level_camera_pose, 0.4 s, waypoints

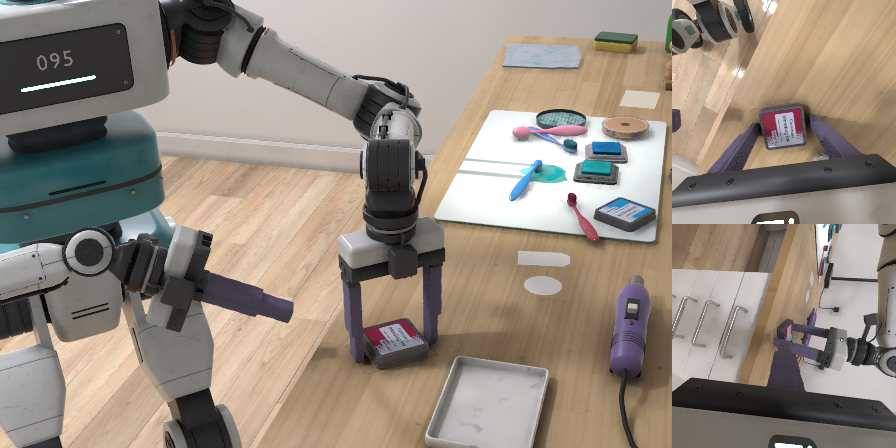R -103 674 1070, 91 41 3, 41 -91 2, 0. L 42 729 1069, 0 100 0, 94 0 35, 96. Camera 742, -2 46 89, 100 5 0
R474668518591541503541409502000 L510682517500600500594500535096

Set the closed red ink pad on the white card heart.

R474669517591541503541409502000 L510663517500600500594500535096
